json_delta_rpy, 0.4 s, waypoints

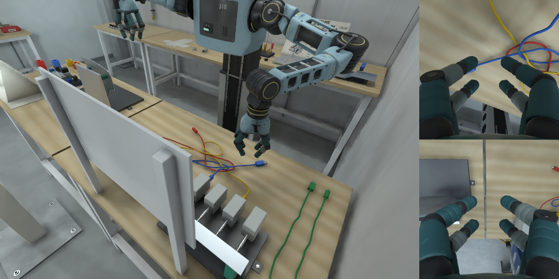R 397 -198 1149, 0 0 -100, -8 100 0, 29, tips 19 -23 131, 19 22 131, -19 23 131, -19 -23 131. L 407 398 912, 0 0 -100, 53 -85 0, 28, tips 19 22 131, 19 -22 131, -19 -22 131, -19 22 131. Base. Camera 872 618 1360, -59 -50 -64, -66 75 2

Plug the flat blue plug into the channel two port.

{"right": {"position": {"x": 0.2, "y": 0.0, "z": 0.0}, "index": {"index_x": 0.0, "index_y": 0.5, "index_z": -0.5}, "middle": {"middle_x": 0.0, "middle_y": -0.1, "middle_z": 0.0}, "ring": {"ring_x": 0.0, "ring_y": -0.1, "ring_z": -0.1}}, "left": {"position": {"x": -16.8, "y": -16.1, "z": -8.6}, "rotation": {"roll": 0.0, "pitch": 0.0, "yaw": -27.6}, "thumb": {"thumb_x": 0.0, "thumb_y": 0.2, "thumb_z": 0.0}, "index": {"index_x": 0.0, "index_y": -0.2, "index_z": 0.1}, "middle": {"middle_x": 0.0, "middle_y": -0.1, "middle_z": -0.1}, "ring": {"ring_x": 0.0, "ring_y": 0.0, "ring_z": 0.3}}, "base": {"forward": -0.1, "left": 0.0, "turn_left": 0.0}}
